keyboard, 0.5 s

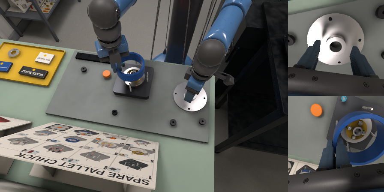R -106 518 385, -1 100 -1, 95 1 30, 9. L 180 604 328, 0 100 0, -53 0 -85, 65. Base. Camera 659, -1 89 46, 100 1 0

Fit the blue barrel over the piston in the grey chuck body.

R> d8 f2 w1 x8
